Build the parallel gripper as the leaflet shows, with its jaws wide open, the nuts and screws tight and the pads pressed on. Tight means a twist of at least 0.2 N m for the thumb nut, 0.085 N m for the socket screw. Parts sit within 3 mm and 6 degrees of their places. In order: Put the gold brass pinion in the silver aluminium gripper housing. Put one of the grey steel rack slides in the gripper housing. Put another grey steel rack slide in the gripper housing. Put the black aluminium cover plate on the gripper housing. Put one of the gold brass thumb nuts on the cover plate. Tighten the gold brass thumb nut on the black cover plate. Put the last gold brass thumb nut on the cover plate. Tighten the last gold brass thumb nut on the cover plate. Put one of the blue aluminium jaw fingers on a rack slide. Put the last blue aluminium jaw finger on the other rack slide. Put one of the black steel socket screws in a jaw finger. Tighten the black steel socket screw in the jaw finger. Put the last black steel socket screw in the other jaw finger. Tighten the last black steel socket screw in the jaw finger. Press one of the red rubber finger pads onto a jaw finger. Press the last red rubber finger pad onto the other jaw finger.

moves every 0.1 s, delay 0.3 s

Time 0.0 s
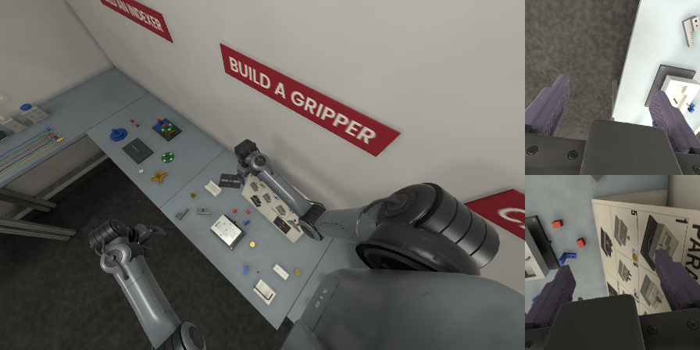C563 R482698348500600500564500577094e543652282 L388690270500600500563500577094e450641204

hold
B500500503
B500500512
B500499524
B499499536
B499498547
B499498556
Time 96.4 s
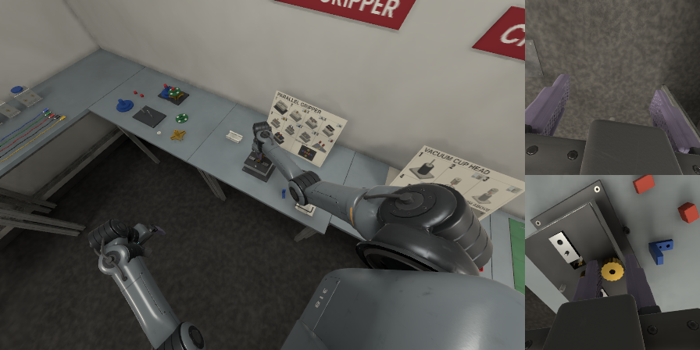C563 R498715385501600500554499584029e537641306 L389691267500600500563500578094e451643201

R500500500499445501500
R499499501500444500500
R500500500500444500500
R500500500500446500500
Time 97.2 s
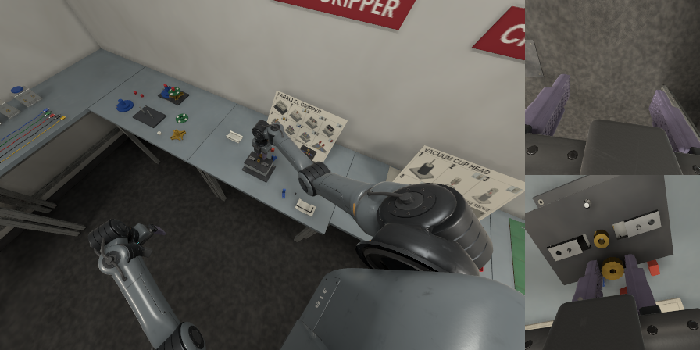C563 R498715385501600500409500541029e544637314 L389691267500600500563500578094e451643201

R500500499
hold
R500500501500501500471
hold
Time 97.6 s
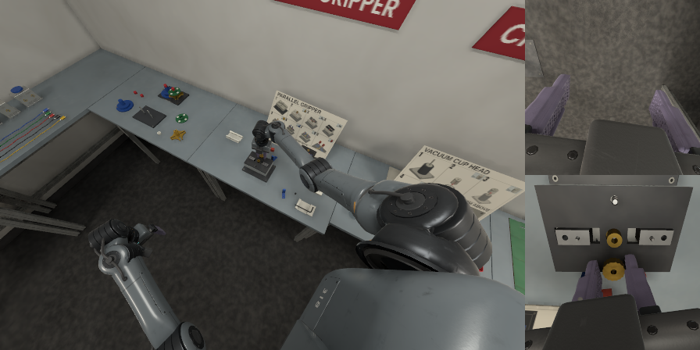C563 R498715385500600500405500530029e545636316 L389691267500600500563500578094e451643201

R500500500
hold
hold
hold
R500500500500502500500
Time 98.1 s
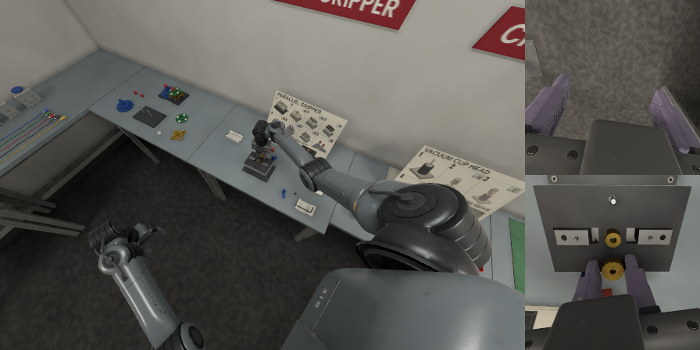C563 R498715385500600500405500531024e544636316 L389691267500600500563500578094e451643201

R500500500500514500500
R500500500500529500500
R500500500500542501500e495510485
R500500500500551501500
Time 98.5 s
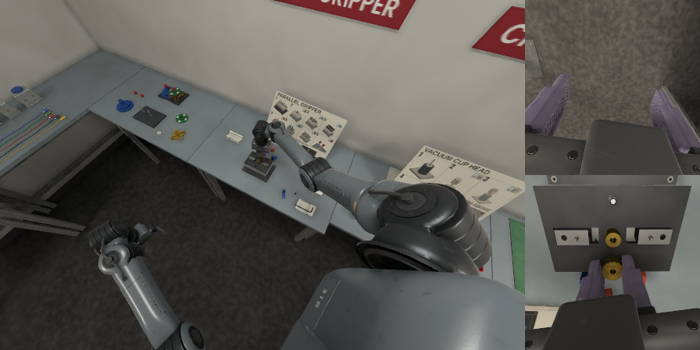C563 R498715385500600500406500535023e544636315 L389691267500600500563500578094e451643201

R500500500500556500500
R500500500500557500500
R500500500500556500500
R500500500500556501500
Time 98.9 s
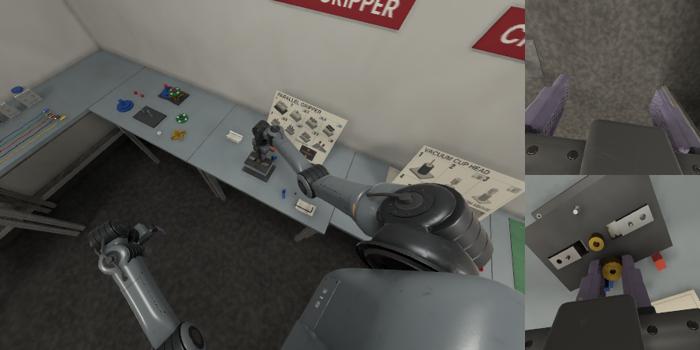C563 R498715385500600500448500586023e542640309 L389692267500600500563500578094e451643201

R500500500500557501500
R500500500500557500500
R500500500500556500500
R500500501500556500500
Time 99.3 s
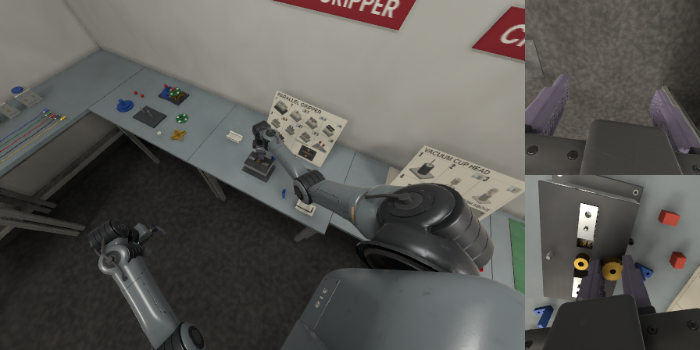C563 R498715385500600500531500595023e538641306 L389692267500600500563500578094e451643201

R500500501500557500500
R500500501500556500500
R500500501500556500500
R500500501500556500500e480486506
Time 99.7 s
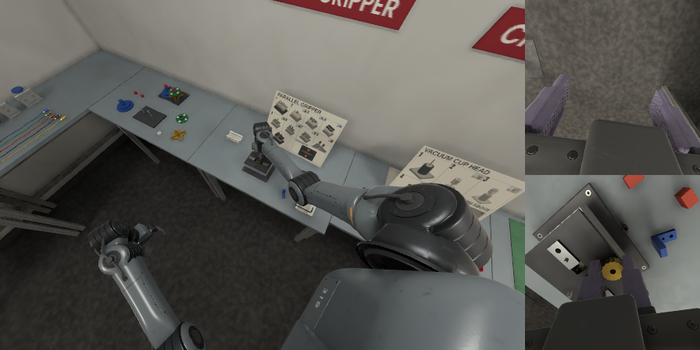C563 R498715385500600500592500538023e533639306 L389692267500600500563500578094e451643201

R500500501501556500500
R500500501501556500500
R500500501500557501500
R500500501500557501500
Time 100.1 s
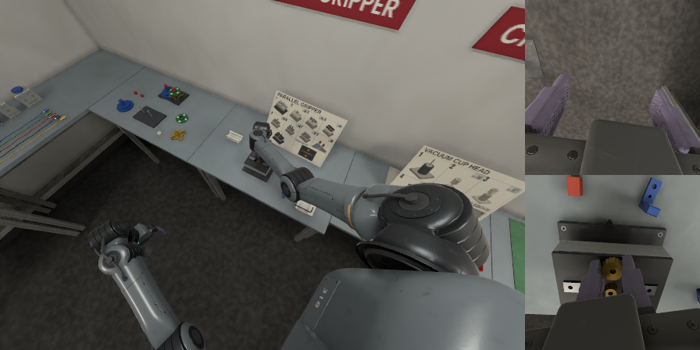C563 R498715385500600500590500456023e525634308 L389692267500600500563500578094e451643201

R500500501500556500500
R500500501500556500500
R500500501500556500500
R500500501500554500500
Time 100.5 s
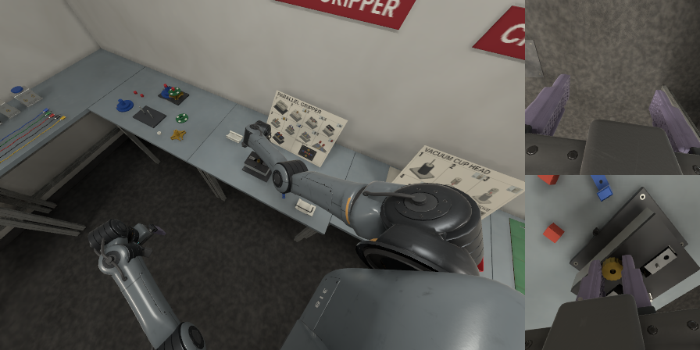C563 R498715385500600500524500403023e519626312 L389691267500600500563500578094e451643201

R500500500500546500500
R500500500500536500510
R500500500500520500506
R500500500500506500500
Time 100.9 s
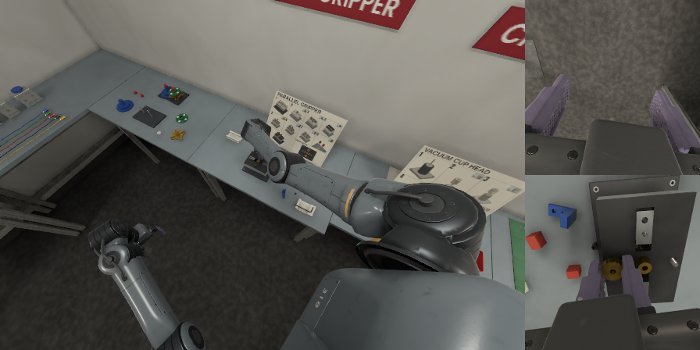C563 R498715385500600500445500416023e517621316 L389691267500600500563500578094e451643201

hold
hold
hold
R500500501500498500500
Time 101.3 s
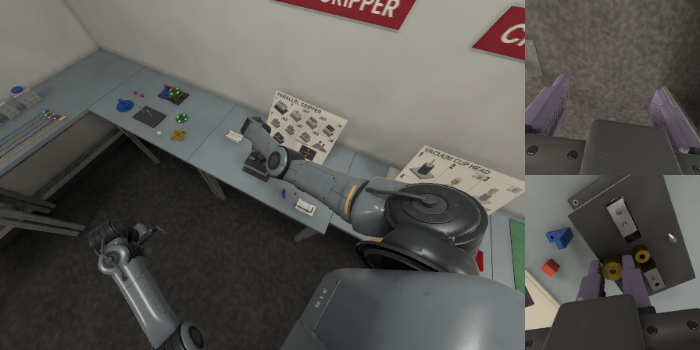C563 R498715385500600500426500433029e517620316 L389691267500600500563500578094e451643201

R500500501500486500500
R501500501500471500500
R500500500500457500500
R500500500500447500500
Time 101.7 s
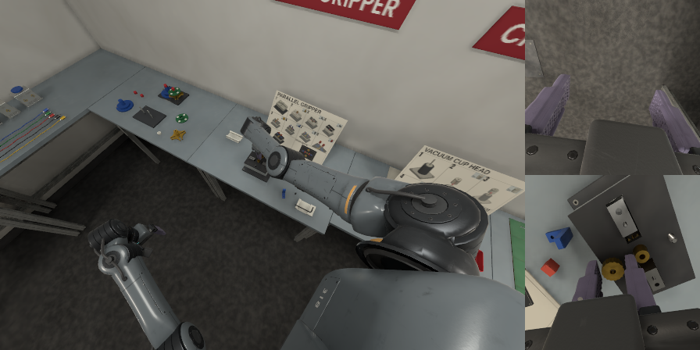C563 R498715385500600500429500430029e517620316 L389691267500600500563500578094e451643201

R500500500500444500500
R500501500500443500500e508517489
R500501500500443500500
R500501499500443500500
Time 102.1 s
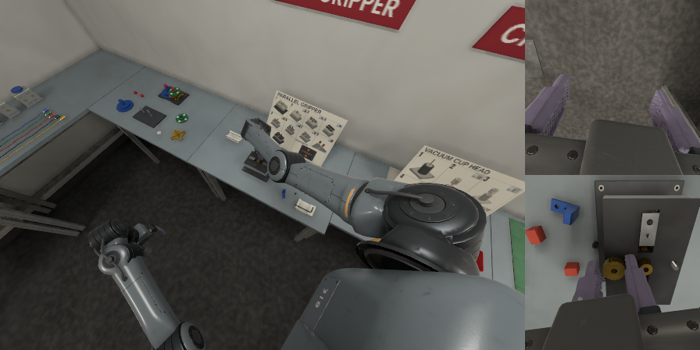C563 R498715385500600500490500401029e518624314 L389691267500600500563500578094e451643201

R500500500500444500500
R500500500500443500500
R501500501500443501500
R501500500500443501500
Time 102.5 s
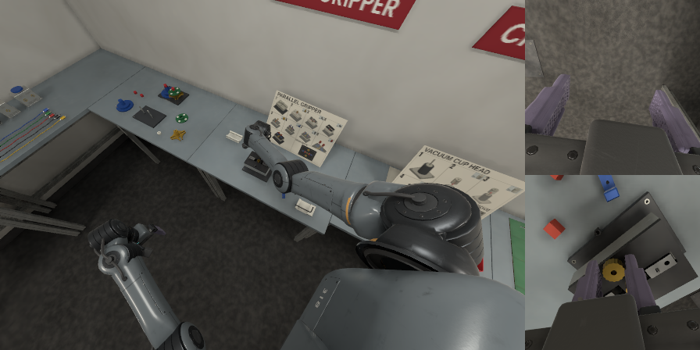C563 R498715385500600500570500428029e523632309 L389691267500600500563500578094e451643201

R500500500500444500500
R499500500500444500500
R500500501500444500500
R501501500500444500500
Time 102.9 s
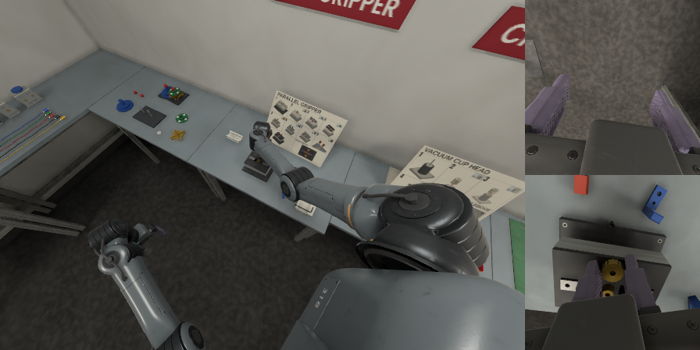C563 R498715385500600500600500508029e531638306 L389691267500600500563500578094e451643201

R500500500500443501500
R500500500500443501500
R500500500500444500500
R500500500500444500500
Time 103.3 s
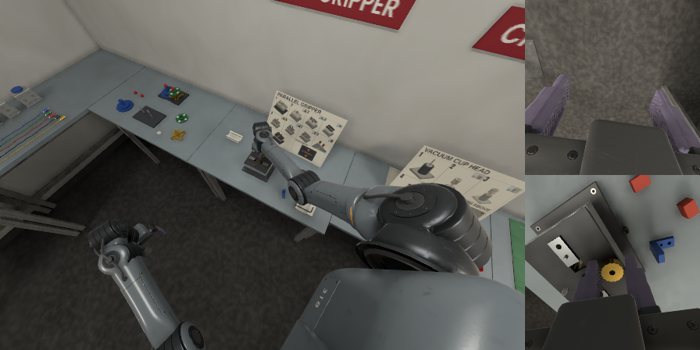C563 R498715385500600500549500587029e537641306 L389691267500600500563500578094e451643201

R500500501500443500500
R500500501499443500500
R500500500499444500500
R500499500500444501500
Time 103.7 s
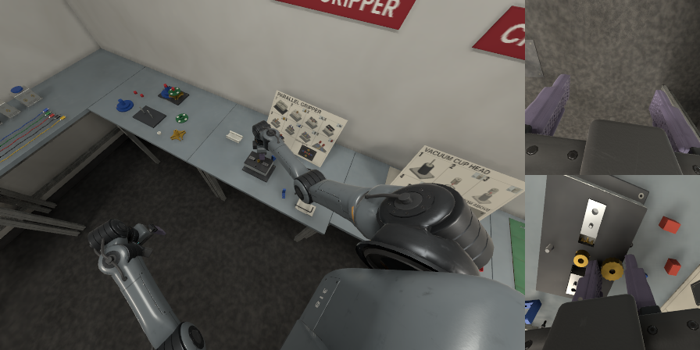C563 R498715385500600501475500597029e542640309 L389691267500600500563500578094e451643201

R500500499499444501500
R500500500499445500500
R499499500500453500500e502489512
R500500499500464500500
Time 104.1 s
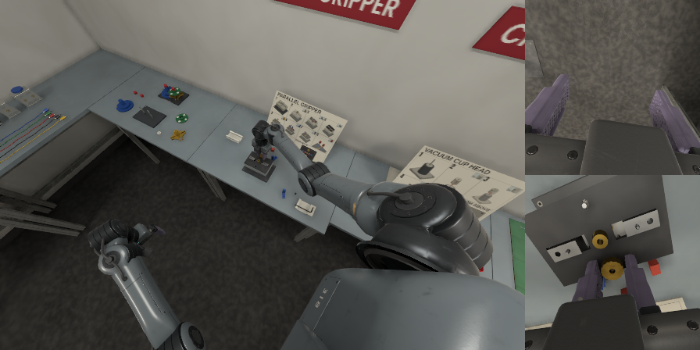C563 R498715385500600500406500533029e544636316 L389691267500600500563500578094e451643201

R500501498499480500500
hold
R499499501500500501500
hold
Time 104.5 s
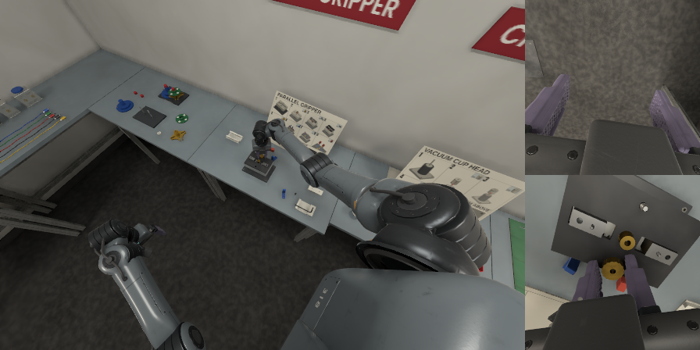C563 R498715385501600500402501479029e545632320 L389692267500600500563500578094e451643201

R500501500500500500471
R500500500
hold
hold
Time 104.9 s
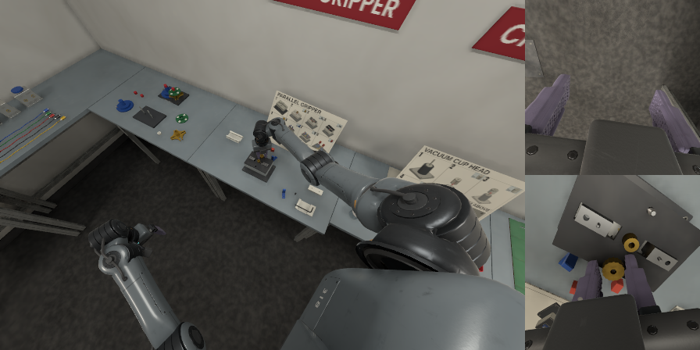C563 R498715385500600500402500479029e545632320 L389692267500600500563500578094e451643201

hold
hold
R500500500500501500500
R500500500500505500500
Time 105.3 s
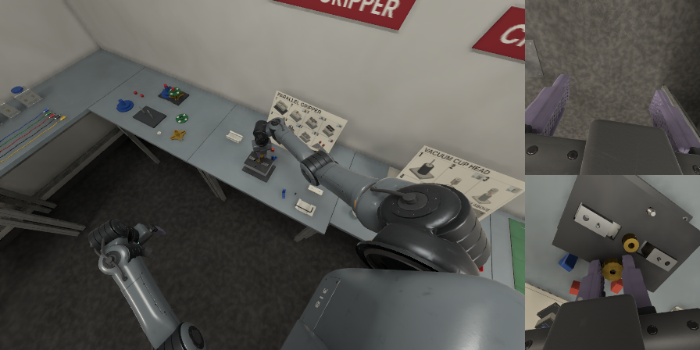C563 R498715385500600500402500479023e545632320 L389692267500600500563500578094e451643201

R500500500500509500500
R500500500500511500500
R500500500500511500500
R500500500500511500500
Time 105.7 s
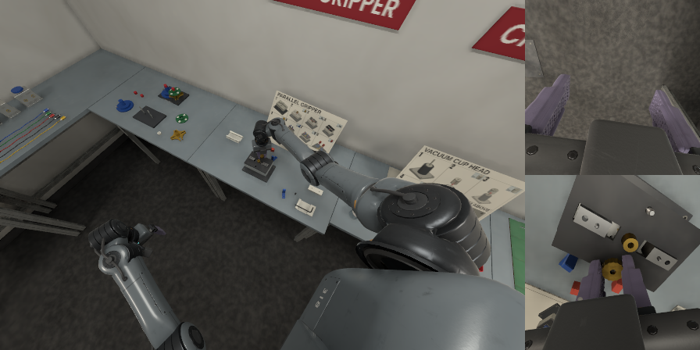C563 R498715385500600500401500484023e545633319 L389692267500600500563500578094e451643201

R500500500500498500500
hold
R500500500500497500500
hold
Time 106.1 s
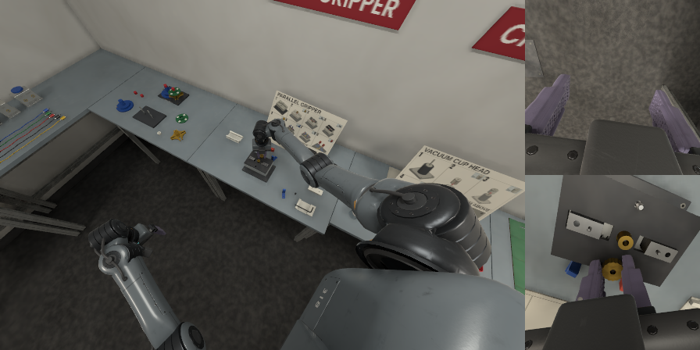C563 R498715385500600500400500498023e545633319 L389692267500600500563500578094e451643201

hold
R500500500500513500500
R500499500500528500500
R500499500500540500500
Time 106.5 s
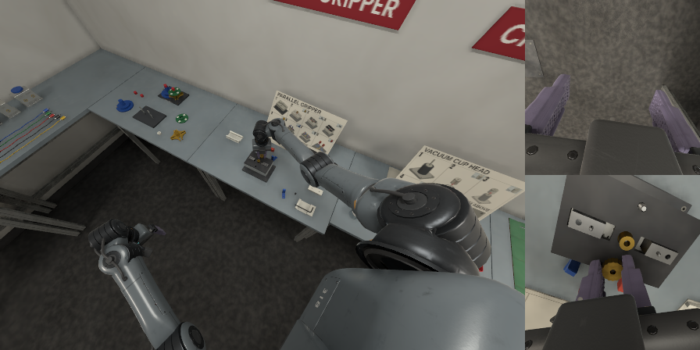C563 R498715385500600500400500492023e545633319 L389692267500600500563500578094e451643201

R500499500500548500500
R500499501500552500500
R500499501500553500500
R500499500500553500500
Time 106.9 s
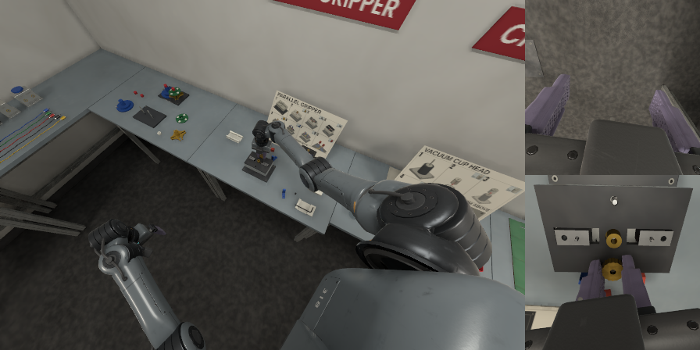C563 R498715385500600500412500547023e544637315 L389691267500600500563500578094e451643201

R500499500500553500500
R500499500500553500500
R500499500500553500500
R500499500500552500500
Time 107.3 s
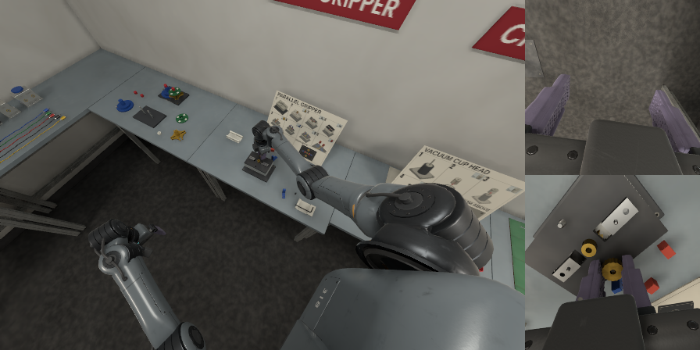C563 R498715385500600500483500599023e542640309 L389691267500600500563500578094e451643201

R500499500500552500500
R500499500500553501500e486498495
R500499500500551501500
R500499500500544500500
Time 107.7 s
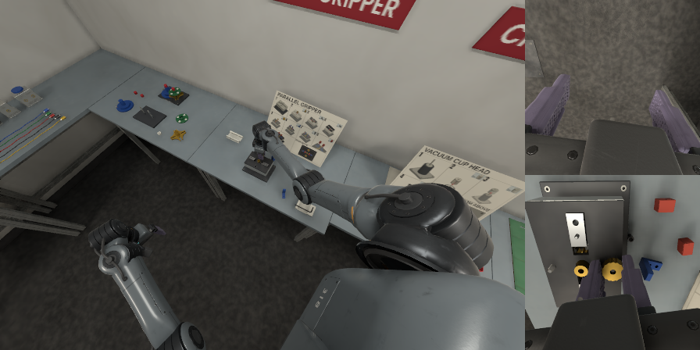C563 R498715385500600500559500581023e538641306 L389692267500600500563500578094e451643201

R500499500500536500500
R500499500500531500500
R500499500500530500500
R500499500500530500500
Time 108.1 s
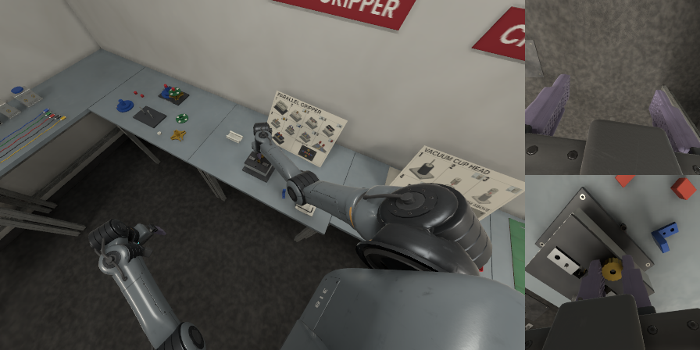C563 R498715385500600500593500536023e533640305 L389692267500600500563500578094e451643201

R500499500500530500500
R500499501500530500500
R500499501500529500500
R500499500500522500500
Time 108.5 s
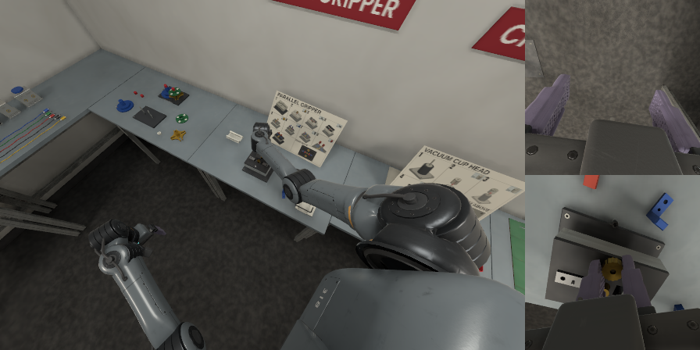C563 R498715385500600500600500491023e529637306 L389692267500600500563500578094e451643201

R500500500500493500500
hold
hold
hold
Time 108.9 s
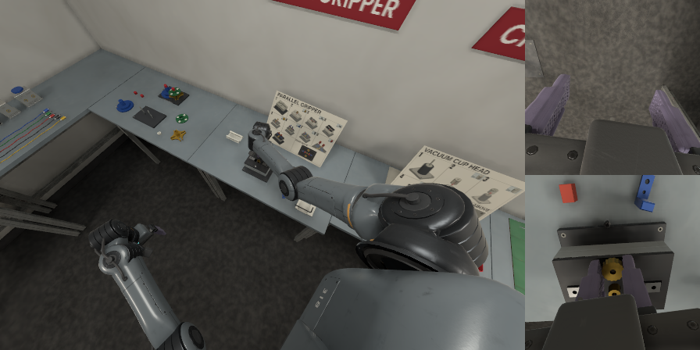C563 R498715385500600500595500470024e527636307 L389692267500600500563500578094e451643201

hold
R500500500500513500500
R500499499500528500500
R500499500500540500500
R500499500500549501500
